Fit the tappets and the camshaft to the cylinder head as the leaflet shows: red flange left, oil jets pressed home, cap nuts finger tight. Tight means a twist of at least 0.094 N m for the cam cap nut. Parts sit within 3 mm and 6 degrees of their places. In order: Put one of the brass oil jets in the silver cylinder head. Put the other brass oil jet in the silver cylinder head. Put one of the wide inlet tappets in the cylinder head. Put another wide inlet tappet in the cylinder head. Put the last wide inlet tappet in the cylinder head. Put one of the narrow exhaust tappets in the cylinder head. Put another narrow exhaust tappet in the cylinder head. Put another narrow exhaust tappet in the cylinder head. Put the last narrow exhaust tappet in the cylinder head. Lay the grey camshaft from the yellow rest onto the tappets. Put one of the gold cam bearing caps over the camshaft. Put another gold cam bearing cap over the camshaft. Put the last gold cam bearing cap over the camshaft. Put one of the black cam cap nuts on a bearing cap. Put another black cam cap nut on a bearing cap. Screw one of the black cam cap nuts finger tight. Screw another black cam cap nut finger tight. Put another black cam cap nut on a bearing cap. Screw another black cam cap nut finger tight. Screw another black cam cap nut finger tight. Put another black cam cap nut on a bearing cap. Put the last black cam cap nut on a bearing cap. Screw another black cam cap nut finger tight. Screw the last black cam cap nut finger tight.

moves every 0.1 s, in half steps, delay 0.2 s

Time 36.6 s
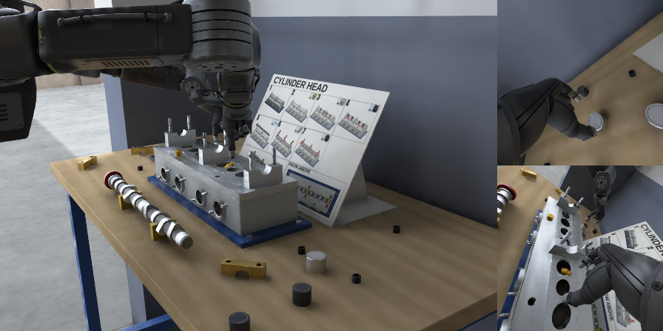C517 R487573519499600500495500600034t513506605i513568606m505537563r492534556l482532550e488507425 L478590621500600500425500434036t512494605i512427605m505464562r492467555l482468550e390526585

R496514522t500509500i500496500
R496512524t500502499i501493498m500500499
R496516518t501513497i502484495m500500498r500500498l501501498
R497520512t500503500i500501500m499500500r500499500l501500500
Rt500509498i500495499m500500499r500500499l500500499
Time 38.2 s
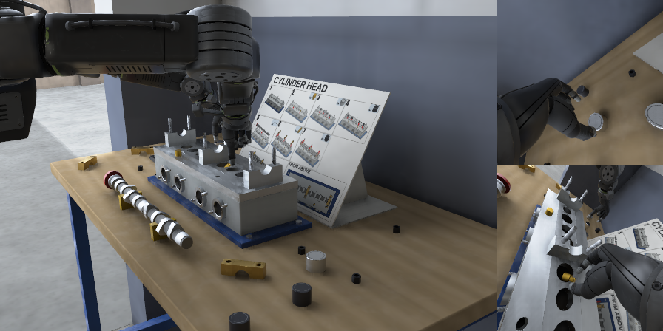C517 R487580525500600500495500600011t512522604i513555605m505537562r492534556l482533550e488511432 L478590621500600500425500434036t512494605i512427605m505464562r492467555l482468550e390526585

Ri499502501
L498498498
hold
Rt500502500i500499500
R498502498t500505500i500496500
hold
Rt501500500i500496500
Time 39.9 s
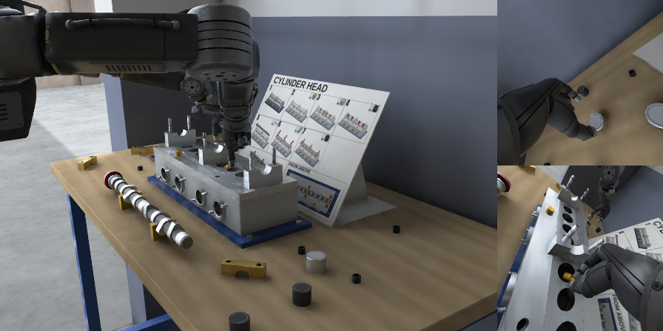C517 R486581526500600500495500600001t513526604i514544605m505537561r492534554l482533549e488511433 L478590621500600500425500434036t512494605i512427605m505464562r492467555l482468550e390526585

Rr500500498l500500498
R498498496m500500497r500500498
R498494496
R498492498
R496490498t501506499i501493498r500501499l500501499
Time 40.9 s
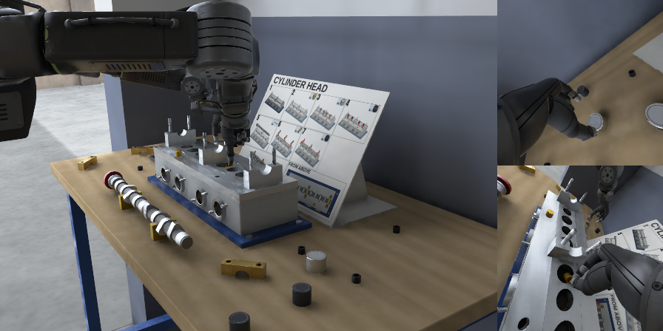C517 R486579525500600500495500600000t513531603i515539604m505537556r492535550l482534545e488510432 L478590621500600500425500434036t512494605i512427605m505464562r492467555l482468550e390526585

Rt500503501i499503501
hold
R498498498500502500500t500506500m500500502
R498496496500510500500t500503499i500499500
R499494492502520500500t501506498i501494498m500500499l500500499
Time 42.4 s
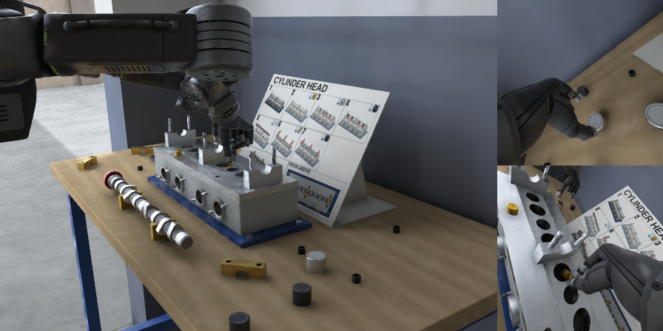C517 R487579523499600500544500590000t513531604i514546606m505536562r492533555l482533550e488510430 L478590621500600500425500434036t512494605i512427605m505464562r492467555l482468550e389527585

R499502492500542500500
R499502494500542500500e498510522
R501502494500542498500
R501502494500540498500
R499504494500532500500
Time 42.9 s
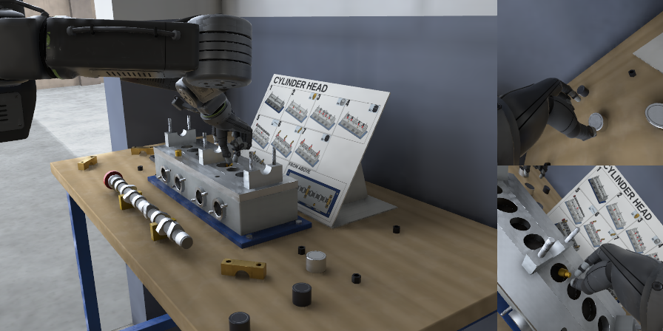C517 R487579521499600500572500569000t513530604i514548605m505537563r492533555l482533550e488514433 L478590621500600500425500434036t512494605i512427605m505464562r492467555l482468550e389526585

R499506494500524500500
hold
hold
hold
hold
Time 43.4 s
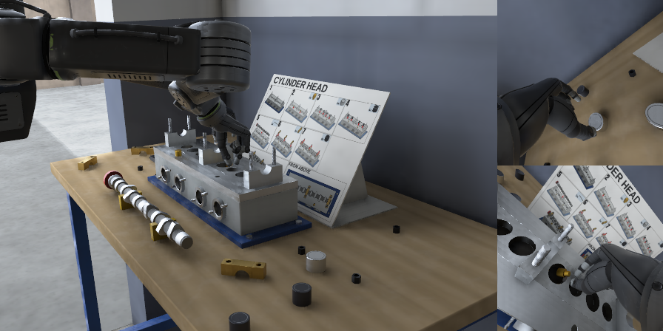C517 R487580521500600500584500554000t513530604i514548605m505537563r492533555l482533550e487516436 L478590621500600500425500434036t512494605i512427605m505464562r492467555l482468550e389526585

hold
R496500500502510496500e498486520
R494502501503518494500e497478532
R492502503503522492500
R492502503503520492500e495488534
R494502503e496486528
R496500504e496486522
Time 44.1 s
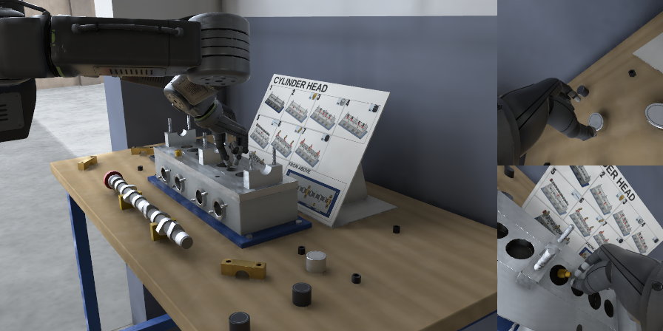C517 R487581521503600502589497546000t513530604i514548605m505537563r492533555l482533550e487513441 L478590621500600500425500434036t512494605i512427605m505464562r492467555l482468550e389526585

R498500504e496482520
R496500504e496484518
R496498504e497486516
R495498506e497488514
R497498506e496484518 Le506500497
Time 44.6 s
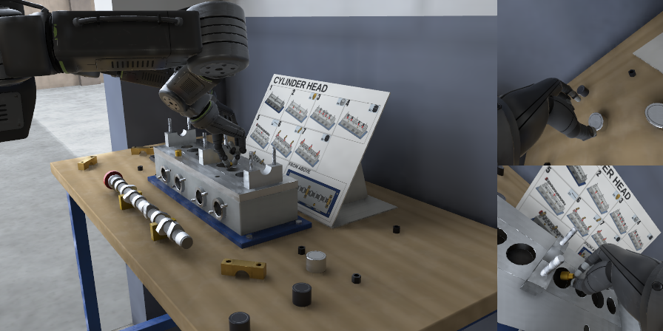C517 R486581523505600502591494541000t512531604i514548605m505537563r492533555l482533550e486509445 L478590621500600500425500434036t512494605i512427605m505464562r492467555l482468550e390526585

R497498506e494482520
R498498504e494482518
R496496504e495484516
hold
R498498500
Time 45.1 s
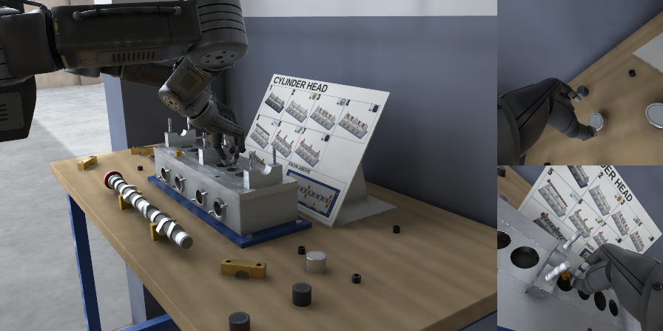C517 R485581524505600502591495541000t513530604i514548605m505537563r492533555l482533550e485506449 L478590621500600500425500434036t512494605i512427605m505464562r492467555l482468550e389526585

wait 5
R498500496
hold
hold
hold
R500498498502502498500t500494500i499506500
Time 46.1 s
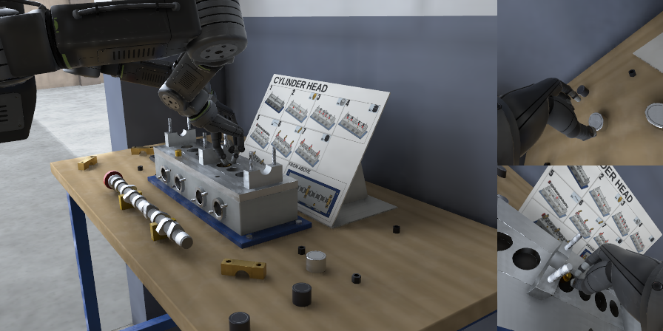C517 R485581525505600502591495541000t513530604i514548605m505537563r492533555l482533550e485504450 L478590621500600500425500434036t512494605i512427605m505464562r492467555l482468550e389526585

R498498498
R494498501t500495500
R491498507
R491498511
R491498509
R493500505
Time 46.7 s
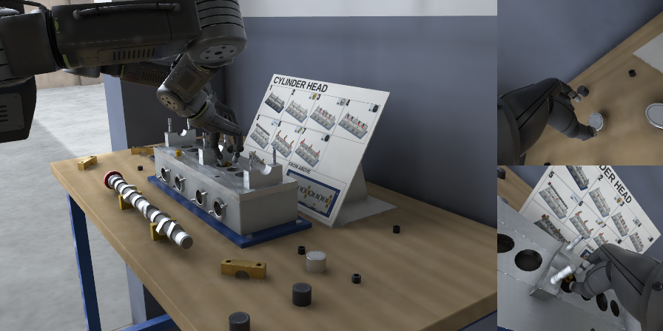C517 R485581526506600503591494540008t512525604i513554605m505537563r492533555l482533550e485505450 L478590621500600500425500434036t512494605i512427605m505464562r492467555l482468550e389526585

hold
hold
Rt500502500i500498500
Rt500504499i500496499m500500499
Rt500502500i500498500m500500499
Rt500503499i500498499
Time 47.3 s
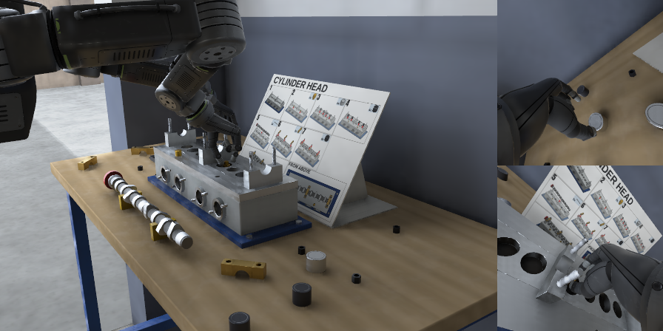C517 R484581527506600503591494540007t513525604i513553605m505537563r492533555l482533550e484505452 L478590621500600500425500434036t512494605i512427605m505464562r492467555l482468550e389526585

Rt501506498i501494498m500500498r500500498l500500498
R496498496t501500500i500499500m500500501r499500500l501500500
R494500495t500503500i500497500m500500499r500500499l500500499
R492500495t500503499i500497499m500500498r500500498l500500498
R490502495t499497501i499503501m500500501r500500501l500500501
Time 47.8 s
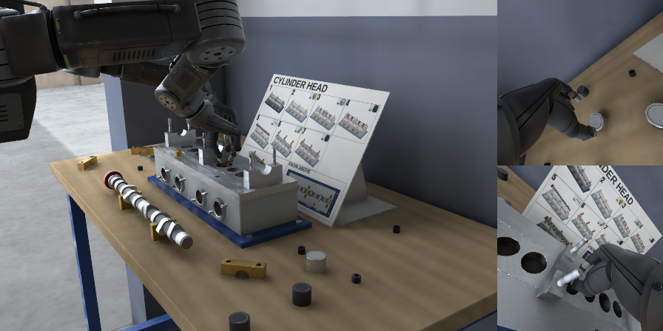C517 R483581527506600503591494540001t513529603i513549604m505536561r492533555l482533549e484505452 L478590621500600500425500434036t512494605i512427605m505464562r492467555l482468550e389526585

R492502495i499504501
R492502495t499495501i499505501
Rt500498500i500502500
Ri500500501
Rt500501500i500499500
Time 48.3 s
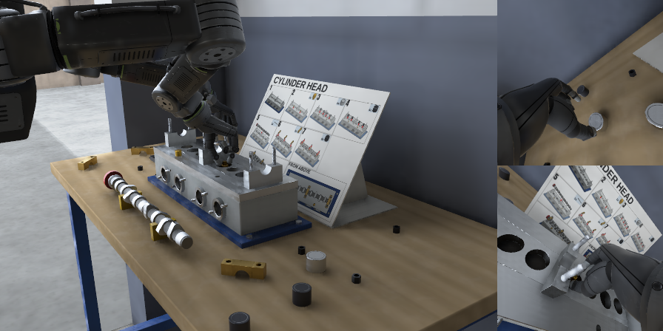C517 R482581526506600503591494540006t512526604i513552605m505537562r492533556l482533550e484506452 L478590621500600500425500434036t512494605i512427605m505464562r492467555l482468550e389526585

hold
hold
hold
R500500498t500501500i500499500
R502500500t501503499i501496499r500500499
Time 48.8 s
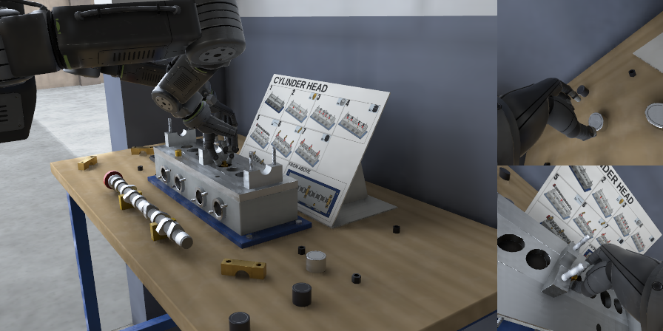C517 R482581526506600503591494540005t512527604i513552605m505537562r492533556l482533550e484506452 L478590621500600500425500434036t512494605i512427605m505464562r492467555l482468550e389526585

Rt500501500i500499500r500501500
hold
hold
Rt501504499i501495499m500500499r500500499l500500499
Rt501507498i501492498m500500497r500500497l500500498
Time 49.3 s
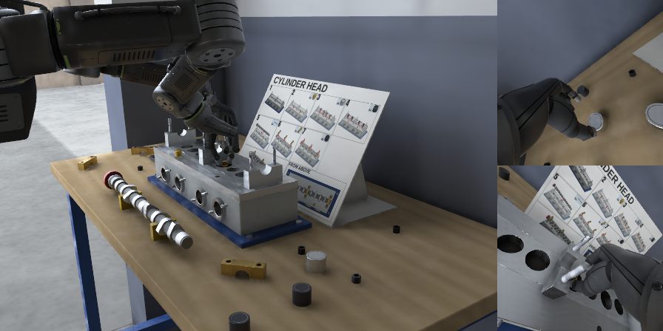C517 R482582527506600503591494540003t513528604i513550605m505537562r492534556l482533550e484506452 L478590621500600500425500434036t512494605i512427605m505464562r492467555l482468550e389526585

Rt500503500i500496500m500500501r500499500l501500500
Rt500502500i500498500m500500501r500500501
Rt500505499i501496498m500500499r500500499l500501499
Ri501495498l500500498
Rt500508498i501493498m500500497r500500497l500500498
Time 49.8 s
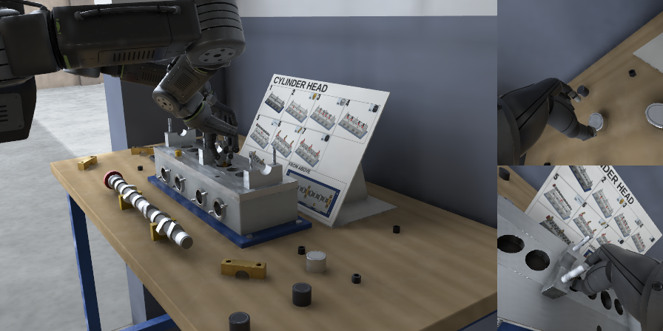C517 R482582527506600503591494540000t513529604i513548606m505536562r492534555l483533550e484506452 L478590621500600500425500434036t512494605i512427605m505464562r492467555l482468550e389526585

Rm500500497l500500498
Rt501507498r500500498l500500498
Rm500500497r500500498
Rt501504499i501495499l500501498
Ri501496499r500501499l500501499
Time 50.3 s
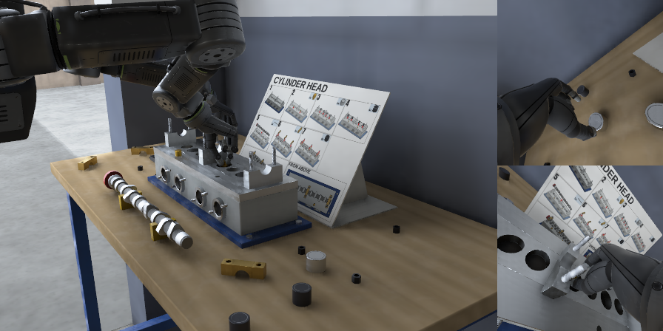C517 R482582527506600503591494540000t512530604i513548605m505537558r492534551l482533546e484506452 L478590621500600500425500434036t512494605i512427605m505464562r492467555l482468550e389526585

hold
Rm500500501l500500501
hold
R500498498
R500496498
R498494498e497486506
R498492498e497482506
R498492496e495478510
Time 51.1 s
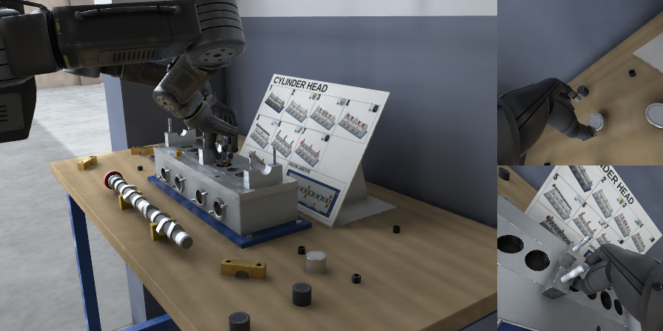C517 R482581527506600503591494540000t513530604i514548606m506537557r492535550l482534546e484506452 L478590621500600500425500434036t512494605i512427605m505464562r492467555l482468550e389526585

R500492496e495478508
hold
hold
hold
hold
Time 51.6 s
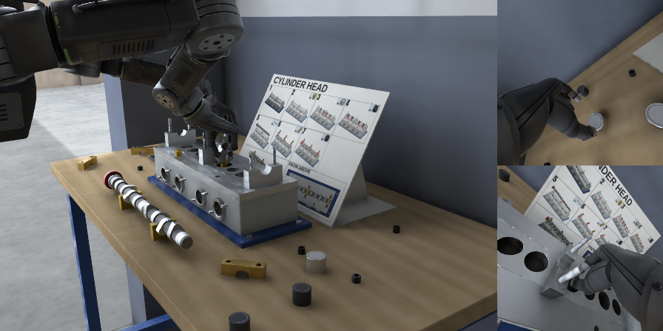C517 R482580527506600503591494541000t513530604i514548606m506537557r492535550l482534546e483501454 L478590621500600500425500434036t512494605i512427605m505464562r492467555l482468550e389526585

R498488498
R498476498
R498468498
R498466496
R499460492
R500458482500498500500
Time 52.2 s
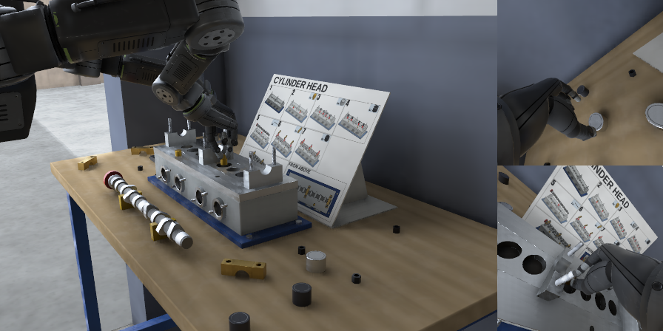C517 R482577527506600503591494540000t513530604i514548606m506537557r492535550l482534546e483499453 L478590621500600500425500434036t512494605i512427605m505464562r492467555l482468550e389526585

R504460460500494500500e506466458
R506466436500490500500e510468435
R509478417500488500500
R510490409500488502500
R511502405498486502500t502506499i501494498
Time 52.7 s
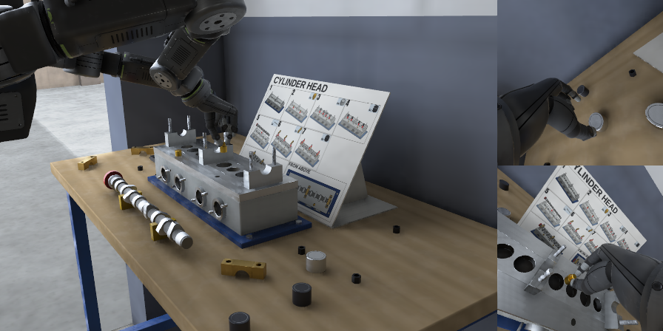C517 R483568521506600503590493543000t513530604i514548606m506537557r492535550l482534546e484493445 L478590621500600500425500434036t512494605i512427605m505464562r492467555l482468550e389526585

R511508405498486500500t502507498e503502396
R511512405498486500500i501493498m500500499l501500499e497506393
R509514404500486500500t501508497i501492497m500500498r500501499e490522387
R508514406500486500500l500501498e483542376
R508516406500488500500r500501499e474556369
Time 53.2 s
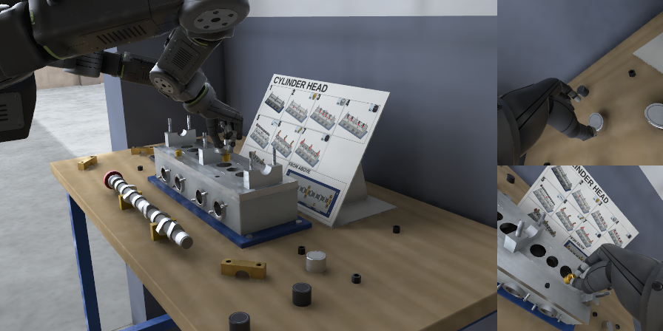C517 R486568500506600503585493553000t514531604i514548606m506537557r492535550l482534546e486492421 L478590621500600500425500434036t512494605i512427605m505464562r492467555l482468550e390526585

R508518406500488502500m500501499e459562370
R508520406500486502500e445560373
R508520406498486500500e435552378
R508518406498486498500
R508520406500488500500
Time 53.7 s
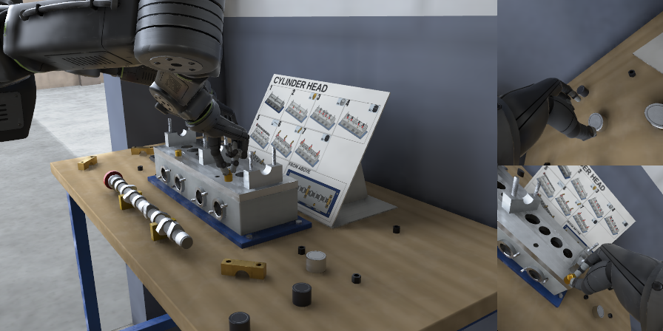C517 R488572479504600505579494562000t514531604i514547605m506538555r492536549l482535544e479504391 L478590621500600500425500434036t512494605i512427605m505464562r492467555l482468550e390526585

R508522408500488500500
R510522409500488500500
R510522409500486500500
R508522408500486500500
R508522408498486500500
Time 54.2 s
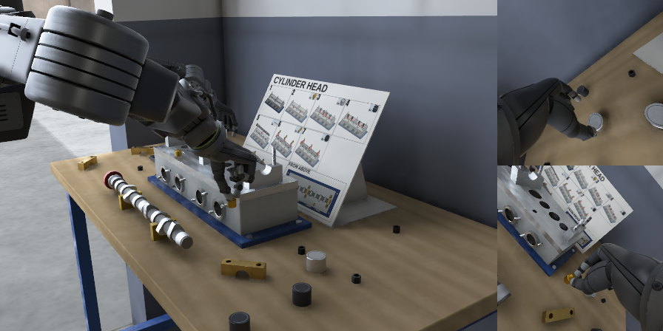C517 R490577458505600505572493570000t514531604i514547605m506538554r492536549l482535544e459511368 L478590621500600500425500434036t512494605i512427605m505464562r492467555l482468550e390526585

R508522412492488495500t499505499r499500499
R507524416485488489500
R504524428478490480500t499500501i500499501m500499508r500498507l501498506
R502524438472492473500t499502501
R500524452470494471500
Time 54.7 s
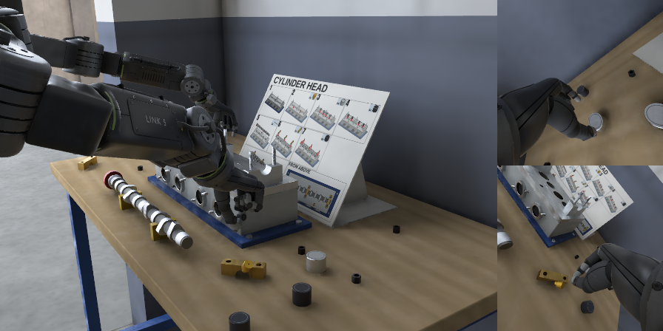C517 R493583437507600502564494577000t513534603i514543604m506538554r491536548l482535544e441513357 L478590621500600500425500434036t512494605i512427605m505464562r492467555l482468550e390526585

R499524464470496471500t500503499i500497499
R498524478474498476500t501508497i501491497m500500498r500500498l500500499e514500505
R497524488478498478500l500500498e527496510
R494528497478500476500m500500497r500500497e543496516
R494528501476500472500m500500497r500500498l501500498e558498525
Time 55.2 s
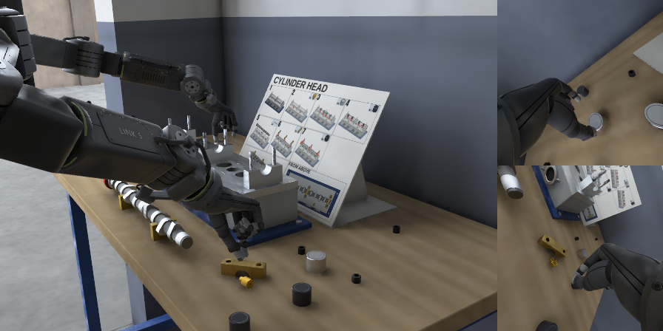C517 R494588426528594481559499581000t513535604i514544605m506537562r492534555l482533550e436514356 L478590621500600500425500434036t512494605i512427605m505464562r492467555l482468550e390526585

R493528505475500466500r500500498l501500498e573500535
R493528505475500464500m500500497r500500498e584506546
R493530505475500464500r500500498l500500498e587516556
R493530505475500464500m500500497r500500498e579530559
R493526505479498470500r500501498l500501499
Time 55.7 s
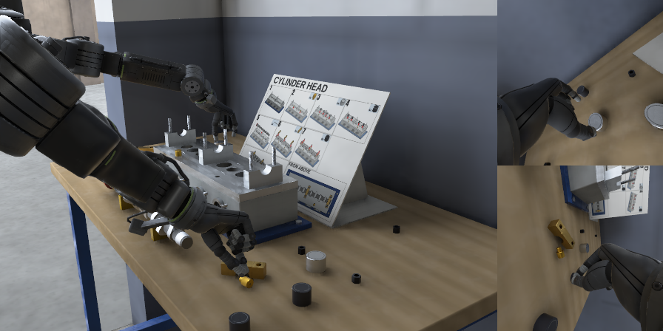C517 R494595425547581465559500581000t513535604i514543605m506537557r492534551l483533546e449514362 L478590621500600500425500434036t512494605i512427605m505464562r492467555l482468550e390526585

R491522505484500476500m500501498l500501499
R494512503489500485500
Rr500501499l500501499
hold
hold
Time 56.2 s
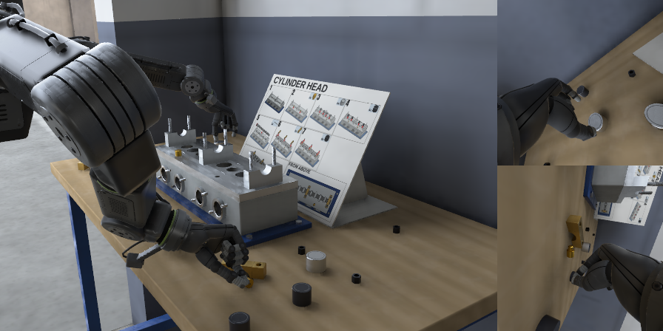C517 R493600426563563454559499581000t513535604i514543605m506538554r492534549l482534544e463520372 L478590621500600500425500434036t512494605i512427605m505464562r492467555l482468550e390526585

R500494500505500509500
R502490504512498519500t500502499i500498499m500499502r500500501l500500501
R503486508520498528500t500493500i499508500m500500505r500498503l501498503
R505484509525498534500t500486500i499515500r499500504l500499505
R505482510527498537500i499514500m500500505r500499503l500499503
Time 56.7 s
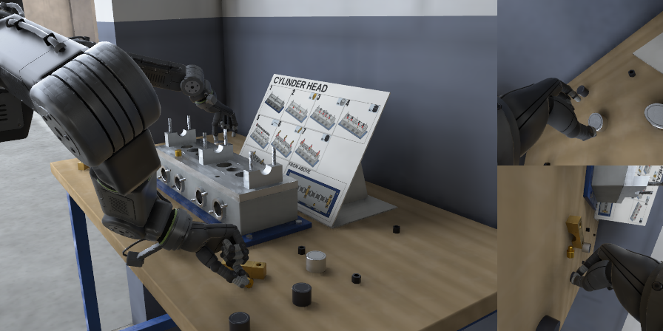C517 R493600426561566456559500581000t513534604i514543605m506538554r492535548l482535544e461519371 L478590621500600500425500434036t512494605i512427605m505464562r492467555l482468550e390526585

R505482510527496539500m500500502r500500502
R505482510527496537500m500500502r500500502l500500501
R507484511527496537500r500500502
R507484511527498537500t500499500l500500501
R507484511527498539500m500500501r500500502l500500501
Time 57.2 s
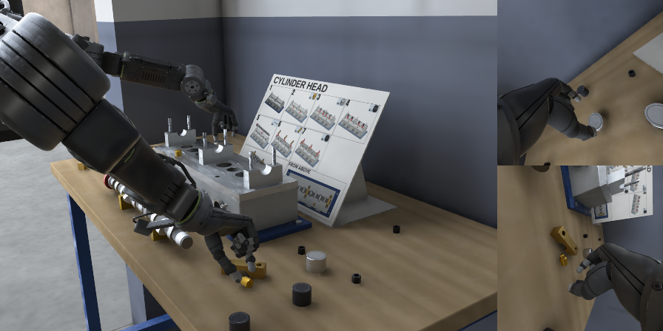C517 R494597429539587472557501582014t513521604i513558605m506537560r492534553l482533548e452513363 L478590621500600500425500434036t512494605i512427605m505464562r492467555l482468550e390526585

R507484511527498539500r500500501
R507484511527498537500m500499501
R505486510523498532500
R503488508518498526500
R501492506511500515500
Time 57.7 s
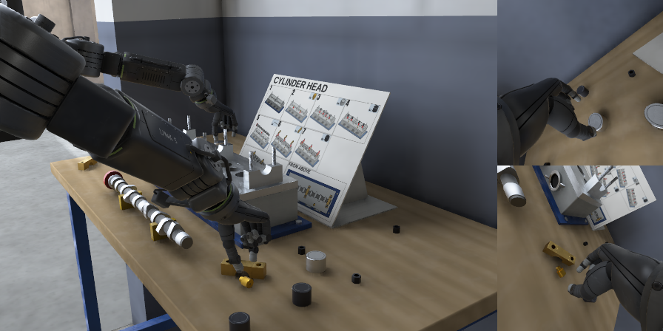C517 R495594432512599491555501584015t513520604i513558605m506537562r492534555l482533550e448510361 L478590621500600500425500434036t512494605i512427605m505464562r492467555l482468550e390526585

R500496504505500507500
hold
hold
hold
hold
